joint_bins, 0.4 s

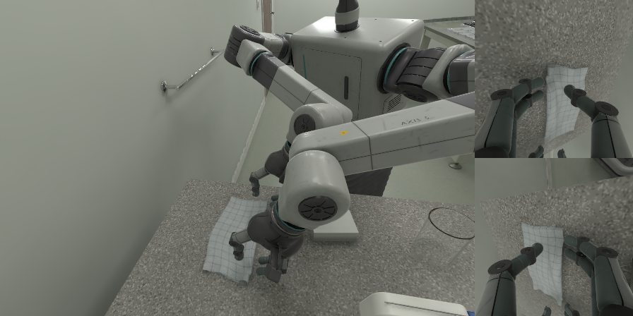R joints 119 -19 -106 78 94 -92 -40, 534 182 917, 30 -31 -90, -63 65 -43, 32, tips 0 -26 146, 12 24 147, -12 24 147. L joints 140 58 -135 109 108 -48 173, 660 305 917, 30 -31 -90, 63 -65 43, 30, tips 0 25 146, 12 -23 147, -12 -23 147. Torso joints 176. Camera 775 530 1354, -36 -72 -59, -85 51 -10

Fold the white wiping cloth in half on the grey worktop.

136 143 153 137 142 122 124 101 128 127 128 128 130 128 128 130 128 132 125 150 115 137 82 127 100 128 131 128 128 126 128 128 126 128 129
